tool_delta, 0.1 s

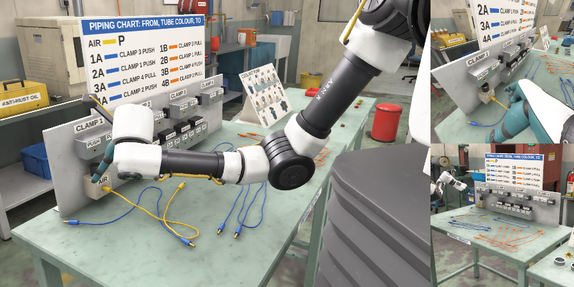R -250 356 712, -57 81 13, 23 0 97, 71, tips 15 -12 123, 15 106 124, 6 44 74, -10 40 66, -21 40 59. Base. Camera 528, 0 38 92, 100 -1 0

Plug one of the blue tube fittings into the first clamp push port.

R483500523500500500499t500500500i500500500m500500500r500500500l500499501
